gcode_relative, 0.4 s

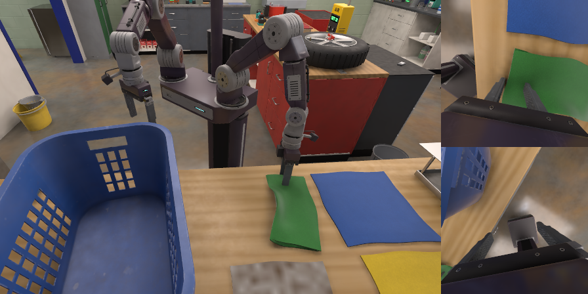R 404 45 1109, 0 0 -100, 0 -100 0, 110. L 141 520 917, 11 8 -99, 80 58 14, 48. Camera 780 731 1570, -60 -50 -63, -65 76 1

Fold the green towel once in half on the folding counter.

T1 G91 G1 X-0.7 Y0.0 Z0.3
T2 G91 G1 X7.1 Y4.7 Z0.4 A2.1 B-3.1 C-0.1 S33.1
